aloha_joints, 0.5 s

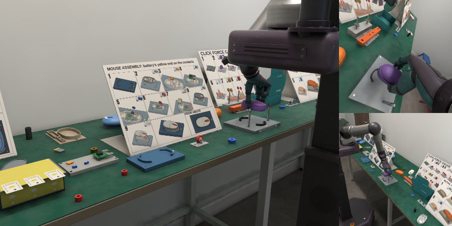R joints 66 73 36 117 54 -66 -26, 348 -275 891, -1 0 -100, 1 -100 0, 51, tips 15 13 124, 24 79 125, 6 79 125, -10 43 56, -22 42 51. Torso joints 869. Base. Camera -364 778 1187, 73 -63 -27, -65 -76 1
[1.155, 1.277, 0.631, 2.037, 0.945, -1.151, -0.453, 0.54, 0.015, 0.013, 0.124, 0.024, 0.079, 0.125, 0.006, 0.079, 0.125, -0.010, 0.043, 0.056, -0.022, 0.042, 0.051, 0.869, 0.000, 0.000, 0.000]

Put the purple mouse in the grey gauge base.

[1.140, 1.356, 0.601, 1.986, 0.893, -1.162, -0.427, 0.38, 0.016, 0.031, 0.122, 0.023, 0.070, 0.124, 0.006, 0.070, 0.123, -0.010, 0.044, 0.055, -0.021, 0.042, 0.051, 0.868, 0.000, 0.000, 0.000]
